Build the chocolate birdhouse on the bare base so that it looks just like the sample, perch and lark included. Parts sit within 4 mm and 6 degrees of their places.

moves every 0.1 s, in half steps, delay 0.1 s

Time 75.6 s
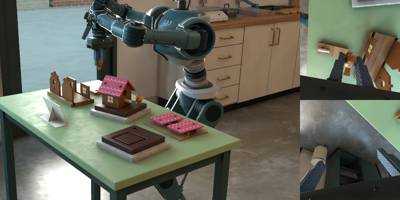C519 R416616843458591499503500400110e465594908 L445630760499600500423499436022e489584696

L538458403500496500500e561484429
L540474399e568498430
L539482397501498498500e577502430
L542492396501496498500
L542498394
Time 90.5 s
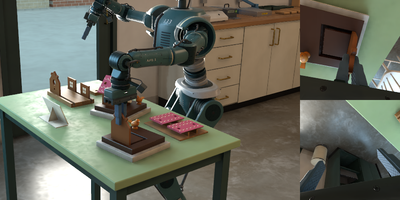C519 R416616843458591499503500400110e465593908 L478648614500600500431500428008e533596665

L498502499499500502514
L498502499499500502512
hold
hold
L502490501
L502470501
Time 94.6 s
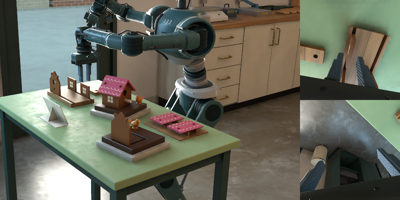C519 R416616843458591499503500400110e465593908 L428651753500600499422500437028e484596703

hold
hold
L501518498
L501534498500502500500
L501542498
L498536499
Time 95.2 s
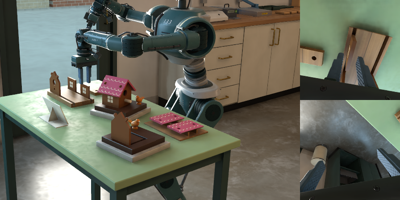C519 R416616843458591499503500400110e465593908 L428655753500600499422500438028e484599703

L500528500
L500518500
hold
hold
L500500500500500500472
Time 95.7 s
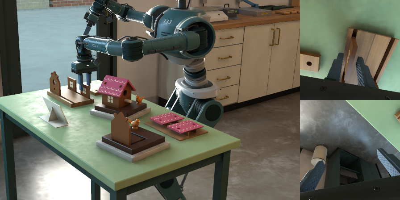C519 R416616843458591499503500400110e465593908 L428660753500600499422500438028e484601703

hold
hold
hold
hold
hold
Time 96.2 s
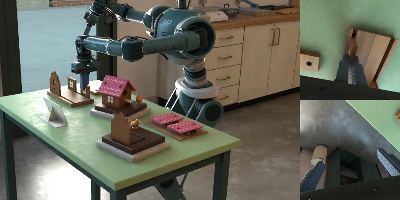C519 R416616843458591499503500400110e465593908 L428660753500600499422500438007e484601703

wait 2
L501482498e498484499
L502462496500498500500
L507442485499494502500
L515432472500490500500
L521416459500486500500
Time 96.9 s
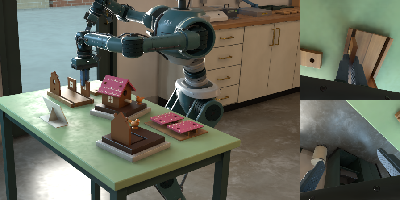C519 R416616843458591499503500400110e465593908 L429652751499600499423499436007e485596700

L522404453500484500500
L525400450500482500500e530448463
L528404445501480498500e535448463
L535416435501476498500
L540428424500472500500
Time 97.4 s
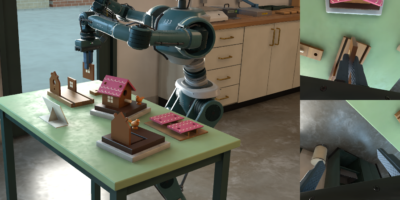C519 R416616843458591499503500400110e465593908 L435628738499600500435499424007e494584689

L545446413500468500500
L548462405500466500500
L552484401499464497500
L554498402499462497500e577504448
L555510404500462500500e580510451
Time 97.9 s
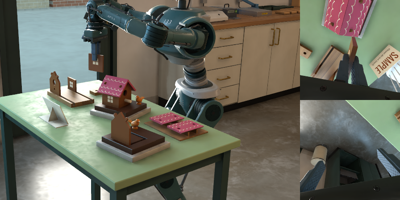C519 R416616843458591499503500400110e465593908 L448617714500600499460499408007e512583675

L555514404500464500500e582512456
L556518403500464500500
L556520403500462500500
L556520403500462500500
L556520403499464497500
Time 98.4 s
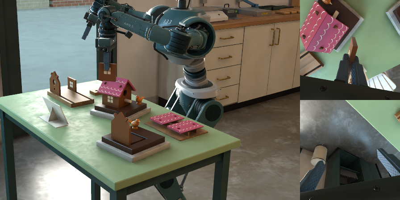C519 R416616843458591499503500400110e465593908 L462622689499600500493500400007e533587665

L556520403499464497500
L554520402500462500500
L554520402500462500500
L554520402500464500500
L554524402498464499500
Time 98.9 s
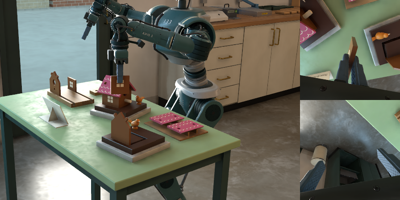C519 R416616843458591499503500400110e465593908 L476627663500600500526500404007e550591663

L552526403498464499500
L547530403500466500500e536504503
L543534403500466500500e523502502
L536544402497468501500e511504501
L529552403497470501500e498506499
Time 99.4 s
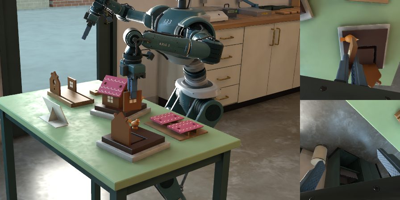C519 R416616843458591499503500400110e465593908 L489635637500600500555500417007e558593663

L522556409500474500500
L516556417500476500500
L509548438498482499500
L501536459497490501500
L497522479497496501500
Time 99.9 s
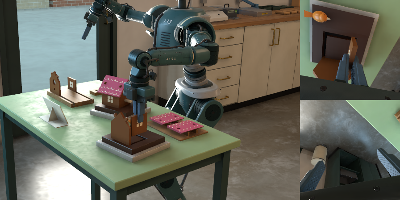C519 R416616843458591499503500400110e465593908 L493648617500600500571500430007e552595663

L497514492
L496506498
hold
hold
hold
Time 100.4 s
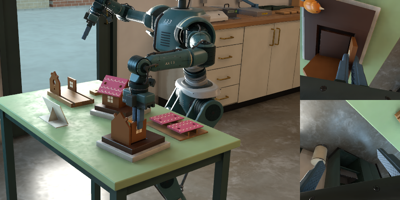C519 R416616843458591499503500400110e465593908 L493651615500600499572500431007e551595663

L498502499501500498500
L495506497503500499500
L496508498
L498510499
L501512498
L500514500
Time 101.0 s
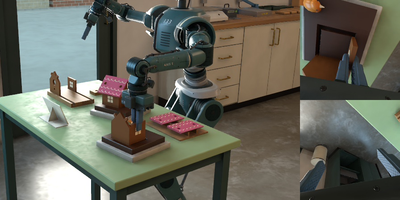C519 R416616843458591499503500400110e465593908 L492653614500600500572500431007e549596663

L500514500
L500512500
hold
hold
L500504500501500498500
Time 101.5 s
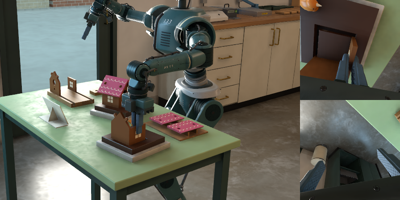C519 R416616843458591499503500400110e465593908 L492655614500600500572500431007e549597663

hold
hold
L500504500500500500514
L500504500500500500513
hold
hold
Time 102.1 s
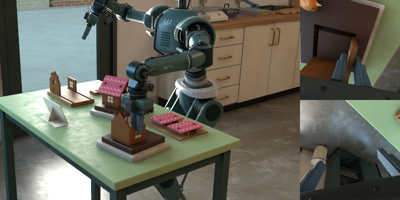C519 R416616843458591499503500400110e465593908 L492656614501600500572500431020e549597663

L500494500
L500478500
L499460502
L495456511500502500500
L488460525502508501500
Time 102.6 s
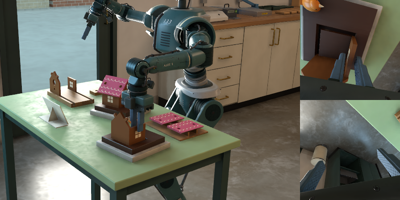C519 R416616843458591499503500400110e465593908 L492650615501600500572500431020e549595663

L475462550502514501500
L463460571504520502500
L453462586503526503500
Re501500498 L453464593503530503508e502488501
L450470598503530503500e497490501
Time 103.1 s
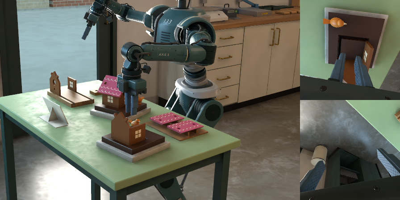C519 R416616843458591499503500400110e465593908 L484640631499600502559502420020e551593663

L447478601502530505500e487492500
L444488602502530505500e478496501
L443492604504532506500e469494501
L446494603504532506500
L446496603502530505500
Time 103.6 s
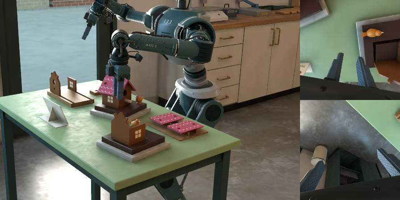C519 R416616843458591499503500400110e465593908 L470636657495600504535506406028e546592663

L446498603502530505500
L444500602502530505500
L446502603501532507500
L446502603501532507500e443492513
L446502603501530507500e437494517
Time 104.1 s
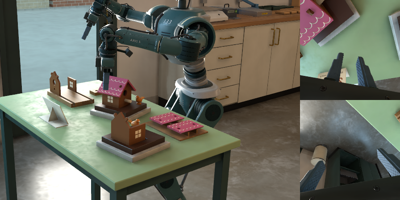C519 R416616843458591499503500400110e465593908 L456636684492599507507507401028e532591665

L446500603502530505500e433496522
L449500602502530505500
L447498601501530507500
L446498603501530507500
L447500605501532507500
